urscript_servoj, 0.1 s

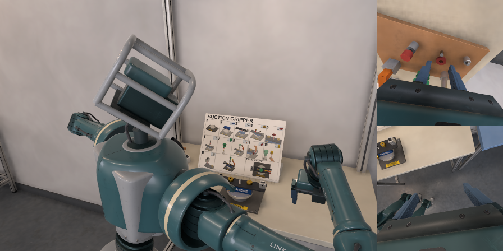R joints 81 81 -63 127 -87 84 18, 399 -300 1104, 34 18 -92, 47 -88 1, 110. L joints 86 101 -119 122 -128 53 -113, 310 478 863, 28 17 -95, -52 85 0, 43. Torso joints 439. Base. Camera -257 -634 1644, 52 76 -39, 81 -59 -6
servoj([1.4091, 1.4212, -1.0938, 2.2171, -1.5250, 1.4608, 0.3150]) # right
rq_move(0) # right
servoj([1.4966, 1.7608, -2.0777, 2.1209, -2.2337, 0.9181, -1.9657]) # left
rq_move(156) # left
set_torso([0.439])
set_base([0.000, 0.000, 0.0000])

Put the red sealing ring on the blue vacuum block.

servoj([1.4779, 1.7345, -2.1038, 2.0982, -2.2651, 0.8800, -1.9302]) # left
